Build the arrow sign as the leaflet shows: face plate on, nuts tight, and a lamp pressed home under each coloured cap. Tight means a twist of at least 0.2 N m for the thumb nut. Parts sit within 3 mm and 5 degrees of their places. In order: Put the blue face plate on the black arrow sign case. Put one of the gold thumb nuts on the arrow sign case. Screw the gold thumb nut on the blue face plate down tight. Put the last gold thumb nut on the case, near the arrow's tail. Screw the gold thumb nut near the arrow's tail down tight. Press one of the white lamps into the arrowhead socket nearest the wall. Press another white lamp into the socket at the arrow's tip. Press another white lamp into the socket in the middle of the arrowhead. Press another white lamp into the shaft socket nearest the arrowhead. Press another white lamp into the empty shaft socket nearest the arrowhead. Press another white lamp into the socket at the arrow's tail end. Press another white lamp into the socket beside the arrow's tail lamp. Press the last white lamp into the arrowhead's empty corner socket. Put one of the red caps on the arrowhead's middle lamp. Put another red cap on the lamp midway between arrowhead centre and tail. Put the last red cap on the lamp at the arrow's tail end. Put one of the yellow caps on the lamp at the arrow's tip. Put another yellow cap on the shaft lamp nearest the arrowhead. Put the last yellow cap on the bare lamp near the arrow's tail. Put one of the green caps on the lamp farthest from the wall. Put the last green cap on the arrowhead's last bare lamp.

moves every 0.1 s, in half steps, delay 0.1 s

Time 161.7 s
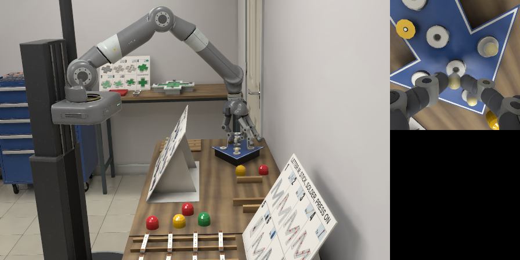C516 R540649731504600497580495440014t500479675i530601674m500516677r470594677e463517722

hold
hold
R501508502t500506498m500492497
R503518501
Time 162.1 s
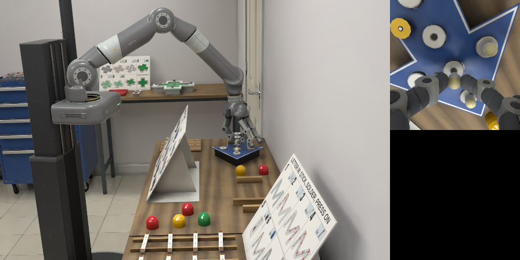C516 R540650731504600497580495440014t500480676i530601674m500516677r470594677e463517722

R503520501
R500516500
R497516499
R500516500e508510492
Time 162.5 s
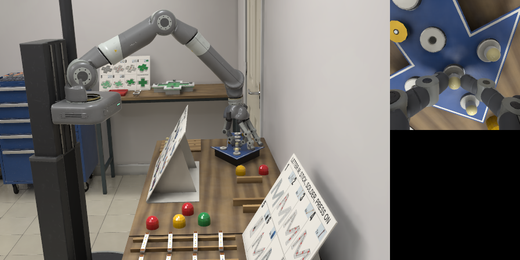C516 R541653731504600497580495440013t500480675i530601674m500516677r470594677e464520722

hold
R500506500t500507498m500489496r500501499
R500506500t500508497m500487495
Rt500509497m500485494
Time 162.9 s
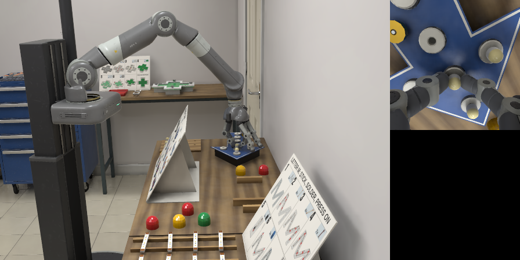C516 R541655731504600497580495440013t500480675i530601674m500516677r470594676e465520721

Rt500511496m500483493
Rt500512496m500481492
Rm500480492
R500500500
R500494500
hold
Rt500508497m500486494r500499501
